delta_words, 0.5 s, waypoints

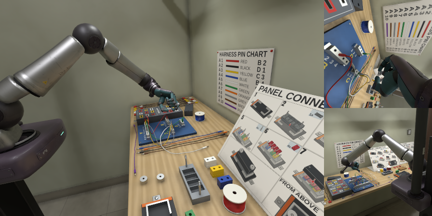R 7 287 697, 5 68 -73, 100 1 7, 7, tips 18 32 106, 18 64 107, 6 43 74, -10 41 65, -21 39 60. Base. Camera 405, -4 35 94, 99 12 0

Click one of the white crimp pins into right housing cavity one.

R right 31 up 6 near 51 tipaway 13 cw 21 tipright 1 close 1t500500500i500498501m500500501r500499501l501500500 B500500500
